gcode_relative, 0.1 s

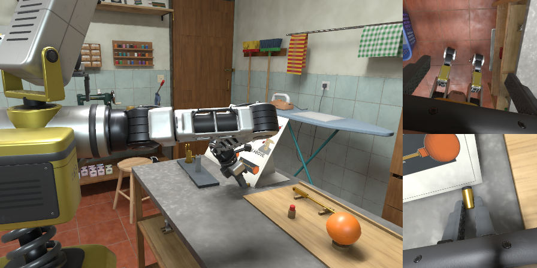R 296 -597 16, 10 -51 -85, -98 -20 0, 15. L 404 15 348, 0 0 -100, 0 -100 0, 110. Base. Camera -603 -216 472, 94 -22 -26, -23 -97 1

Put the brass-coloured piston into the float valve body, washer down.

T1 G91 G1 X2.6 Y1.5 Z15.1 A0.8 B-0.6 C-0.5 S8.7
